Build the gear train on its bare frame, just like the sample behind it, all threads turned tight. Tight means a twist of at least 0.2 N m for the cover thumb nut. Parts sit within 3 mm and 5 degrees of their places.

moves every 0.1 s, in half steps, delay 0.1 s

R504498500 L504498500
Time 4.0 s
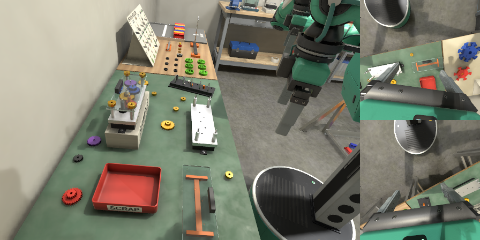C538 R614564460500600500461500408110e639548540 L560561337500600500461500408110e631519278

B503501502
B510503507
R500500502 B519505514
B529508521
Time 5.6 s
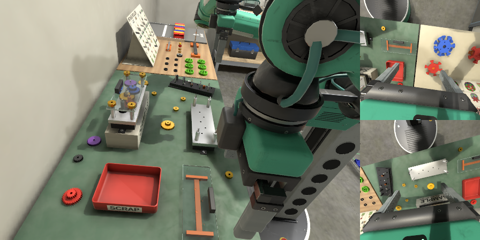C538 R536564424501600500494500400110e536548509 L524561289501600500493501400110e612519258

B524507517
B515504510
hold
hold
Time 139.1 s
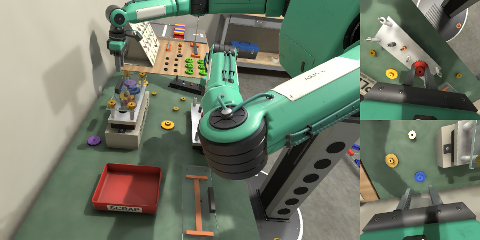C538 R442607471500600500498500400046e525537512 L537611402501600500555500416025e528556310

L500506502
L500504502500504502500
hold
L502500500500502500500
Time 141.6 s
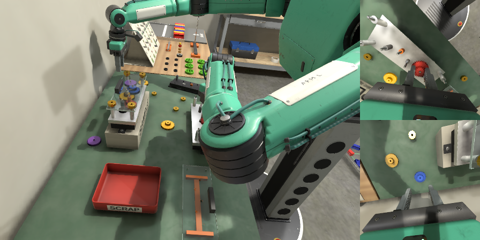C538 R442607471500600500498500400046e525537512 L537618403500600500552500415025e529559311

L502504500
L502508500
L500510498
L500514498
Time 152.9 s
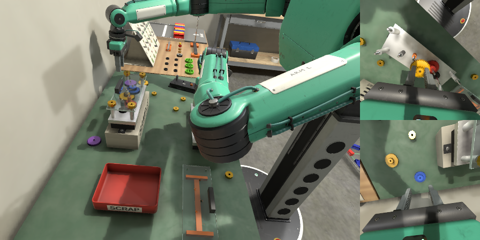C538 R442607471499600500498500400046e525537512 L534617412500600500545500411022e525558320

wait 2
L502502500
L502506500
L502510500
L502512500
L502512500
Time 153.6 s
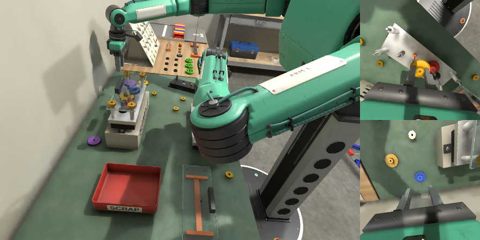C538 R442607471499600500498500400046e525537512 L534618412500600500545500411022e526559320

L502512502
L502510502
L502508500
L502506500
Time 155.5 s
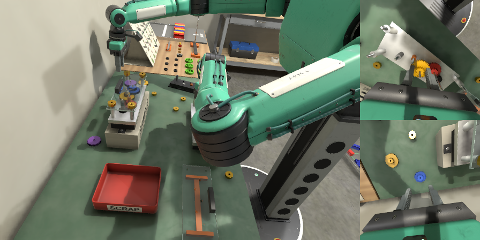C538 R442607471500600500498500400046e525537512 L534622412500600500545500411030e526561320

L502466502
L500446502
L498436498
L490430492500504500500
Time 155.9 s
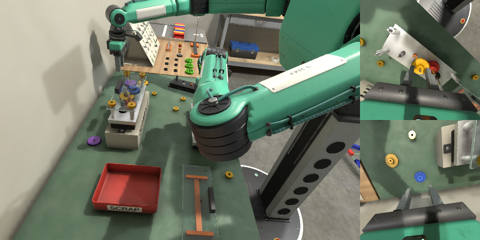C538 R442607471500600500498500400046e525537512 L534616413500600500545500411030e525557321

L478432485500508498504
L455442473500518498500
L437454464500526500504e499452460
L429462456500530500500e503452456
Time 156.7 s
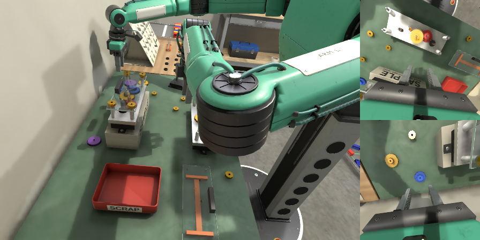C538 R442607471499600500498500400046e525537512 L512595400501600500516500401041e524540308

L423464456500532502504
L425466458500530502500
L427468460500530500503
L425472466500530500500e496474500
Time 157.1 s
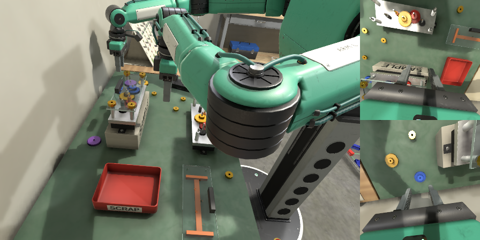C538 R442607471499600500498500400046e525537512 L496588391501600500493500400048e526535303

L421476474500528500500
L416484484500524500500
L410494493500522500504
L408502497498522502500
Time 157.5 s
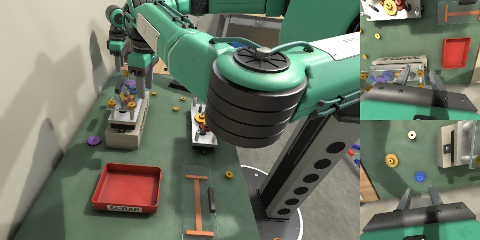C538 R442607471499600500498500400046e525537512 L479583385502600500473501404051e525530304

L408504497498522502500
L410500497500520500500e476492561
L412496497500520500503e476488567
L418496498500520502500
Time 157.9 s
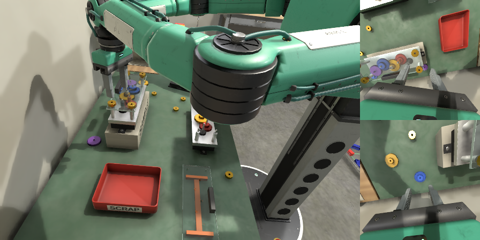C538 R442607471499600500498500400046e525537512 L458584384503600500458501409055e520529314

L424500500498518502500
L434502500498514502500
L446502502500510502500
L462500501500508502500
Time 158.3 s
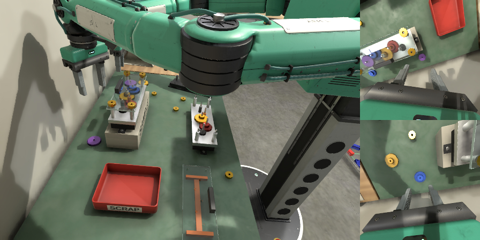C538 R442607471499600500498500400046e525537512 L442584383503600499447501415058e516528328

L476496501500506502504
L490496500
L498498500498500502497
L502500498498500500500
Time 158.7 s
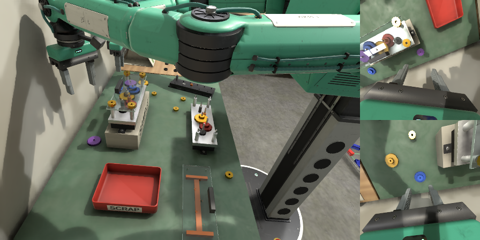C538 R442607471499600500498500400046e525537512 L435584384502600500443501418062e515527335

L504498498500500500500
hold
hold
hold
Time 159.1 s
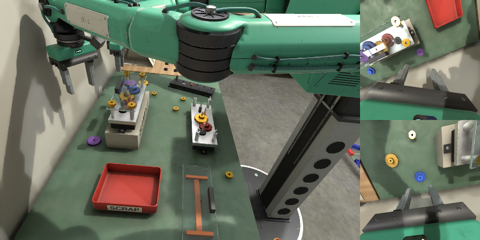C538 R442607471500600500498500400046e525537512 L435584384502600499443501418059e515527335

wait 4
R504502500e494506488 L504502498e498502510
R504514500e494518488 L504514498e498514510
R502528500e496532488 L504528498e498530512
R502540500e496542486 L504540500e498542512
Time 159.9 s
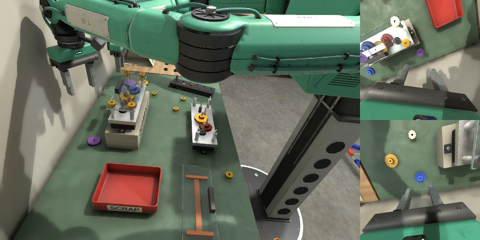C538 R442609471499600500498500400046e525538512 L435585383502600499443500418059e515528335

R502538498e496538486 L502538500e498538512
R504530498e496536490 L504532500e496534512
R504530500e494536490 L504532500e496538512
R504538500e494544488 L504536498e498544512
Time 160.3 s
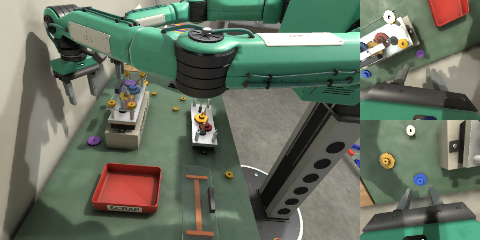C538 R442617471500600500498500400046e525545512 L435594383502600499443500418059e515536335

R502538500e494542488 L502536498e498542512
R502538498e496546488 L502538500e498542512
R502534500e496546490 L504536500e498542512
R504528500e496540490 L504530500e498538510
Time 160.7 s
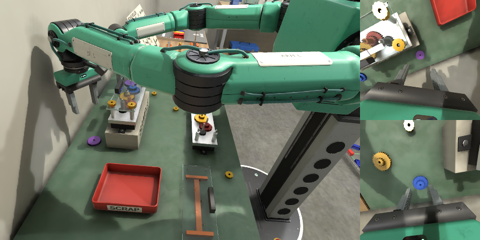C538 R442626471500600500498500400046e525554512 L435602383502600499443500418059e515544335

R504514500e494524492 L504514498e496526510
Re494512490
hold
hold
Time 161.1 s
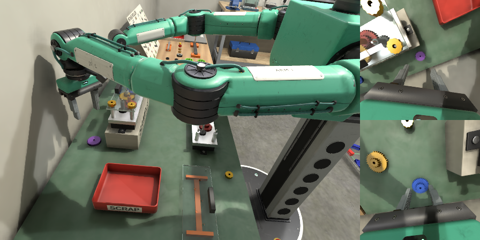C538 R442630471500600500498500400046e525559512 L435606383502600499443500418059e515549335

hold
L502500500
hold
hold
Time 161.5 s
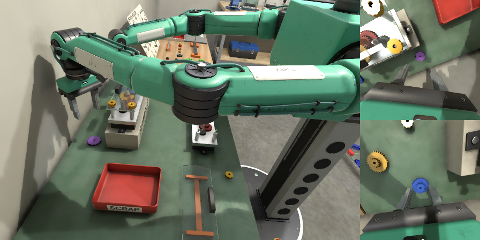C538 R442630471500600500498500400046e525559512 L435606383502600499443500418059e515549335

hold
hold
R502500498500498500494
R502506498500492498500
R502512498502488498500
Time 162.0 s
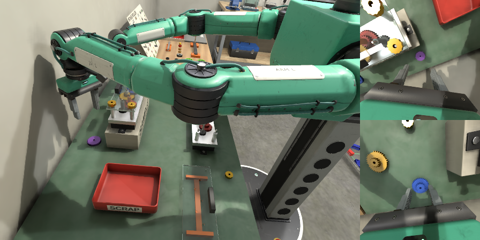C538 R442630471500600500500500400040e525559512 L435606383502600499443500418059e515549335

R500516498502490500500
R500518496500496500500
R502516498
R504510498
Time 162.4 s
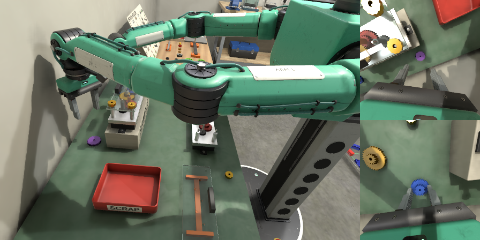C538 R441634470501600500505500400040e524561510 L435606383502600499443500418059e515549335

hold
hold
R502498500
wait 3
R504496498
R504496496
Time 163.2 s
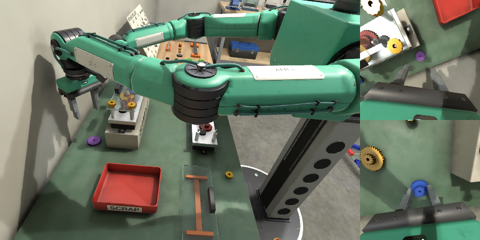C538 R441635470501600500505500400040e524562510 L435606383502600499443500418059e515549335

hold
hold
hold
R502498500500500500460
hold
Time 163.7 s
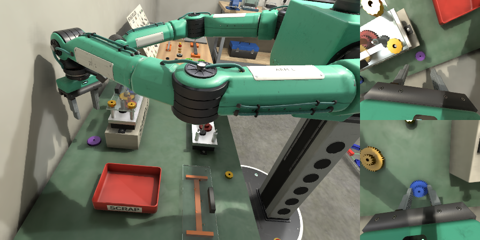C538 R442635470501600500505500400040e524562510 L435606383502600499443500418059e515549335

hold
hold
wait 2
L504506498
L504514496
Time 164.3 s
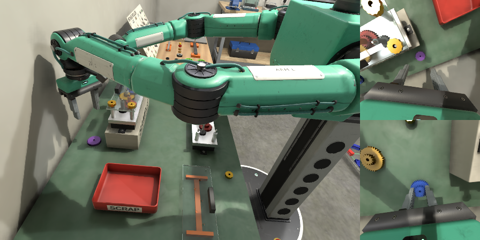C538 R441635470501600500505500400029e524562509 L435606383502600499443500418059e515549335

L506524496
L506528496
L504534498
L502532500
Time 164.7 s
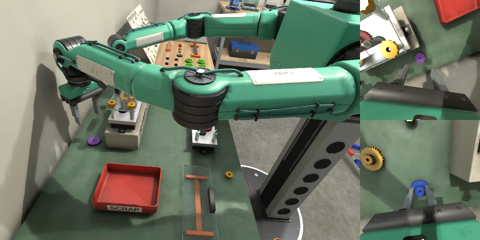C538 R441635470501600500505500400029e524562509 L436612383502600499443501418059e515552335

L504528502
L504524500
L502518498
L502512498
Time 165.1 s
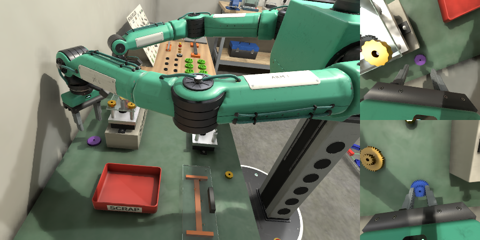C538 R441635470501600500505500400029e524562509 L436618383502600499443501418059e515556335

hold
L504500500
hold
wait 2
L502502500
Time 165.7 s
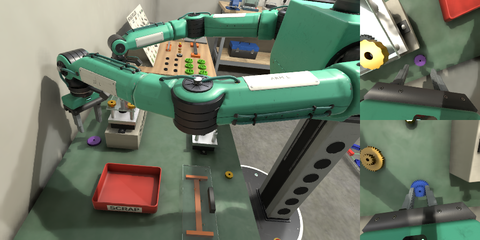C538 R441635470501600500505500400029e524562509 L436620383502600499443500418059e515557336

L502508500
L502512500
L502516500498500502500
L504520500
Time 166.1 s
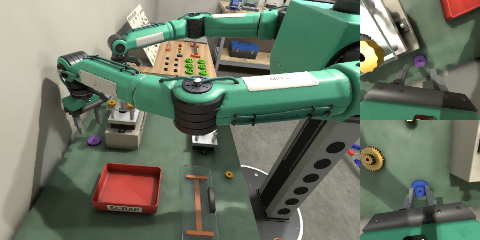C538 R441635470501600500505500400029e524562509 L435621383502600499443501418059e515557336

L504522500
L504522500
L504522500
L504524498
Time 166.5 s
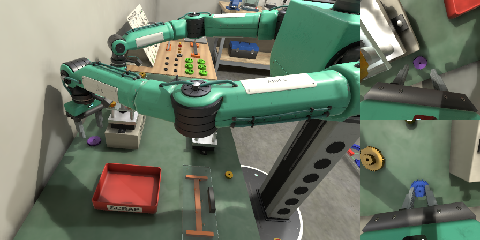C538 R441635470501600500505500400029e524562509 L435627383502600498443499418059e516560337

L502524498e501508518
L502524498
L502520498
L502520500
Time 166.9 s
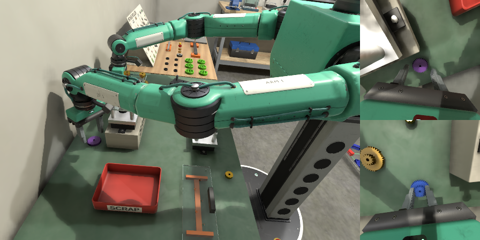C538 R441635470501600500505500400029e524562509 L435633383502600498443499418059e516562339

L502518500
L504514500
L504510500
L504508498
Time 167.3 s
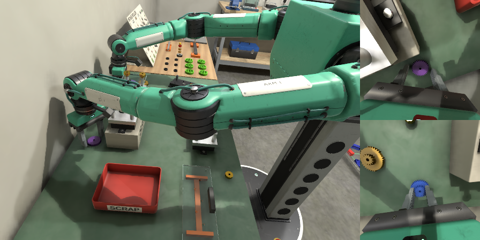C538 R441635470501600500505500400029e524562509 L435636383502600498443499418059e516564340

L504506498
hold
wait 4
L504498500500500500460
L504498500500500500460
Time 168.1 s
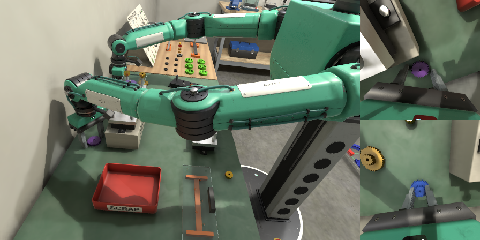C538 R441635470501600500505500400029e524562509 L435638383502600498443499418059e516565340

L504498498500500500460
L502498498500500500490
L502498498500500500490
L504496500500500500490
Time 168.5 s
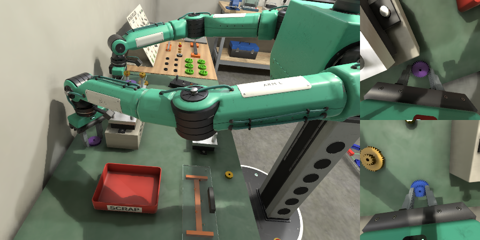C538 R441635470501600500505500400029e524562509 L435638383502600498443500418047e516565341

hold
hold
L502498498
hold
